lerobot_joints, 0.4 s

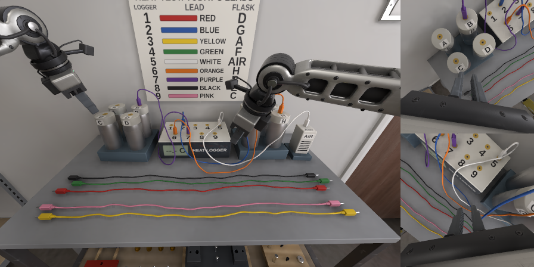R joints 106 42 -94 102 -91 76 9, 508 -130 946, 35 16 -92, 77 -62 18, 18. L joints 111 48 -92 72 -81 87 -28, 575 304 1022, 33 -13 -94, -77 -62 -18, 18. Torso joints 297. Base. Head -3 31. Camera 130 -4 1193, 85 -4 -52, -4 -100 0
{"right_j1.pos": 105.7, "right_j2.pos": 41.6, "right_j3.pos": -93.8, "right_j4.pos": 102.2, "right_j5.pos": -90.6, "right_j6.pos": 75.7, "right_j7.pos": 8.8, "right_grip.pos": 16, "left_j1.pos": 111.4, "left_j2.pos": 47.7, "left_j3.pos": -92.4, "left_j4.pos": 71.5, "left_j5.pos": -81.4, "left_j6.pos": 86.6, "left_j7.pos": -27.9, "left_grip.pos": 16, "t1.pos": 297.5, "forward.pos": 0.0, "left.pos": 0.0, "turn_left.pos": 0.0, "pan.pos": -2.5, "tilt.pos": 31.5}

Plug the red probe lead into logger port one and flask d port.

{"right_j1.pos": 109.6, "right_j2.pos": 47.2, "right_j3.pos": -96.7, "right_j4.pos": 104.7, "right_j5.pos": -86.4, "right_j6.pos": 89.0, "right_j7.pos": -5.3, "right_grip.pos": 16, "left_j1.pos": 113.0, "left_j2.pos": 52.3, "left_j3.pos": -96.6, "left_j4.pos": 81.5, "left_j5.pos": -86.2, "left_j6.pos": 95.2, "left_j7.pos": -33.9, "left_grip.pos": 16, "t1.pos": 296.6, "forward.pos": -0.1, "left.pos": 0.0, "turn_left.pos": 0.0, "pan.pos": -2.4, "tilt.pos": 31.6}
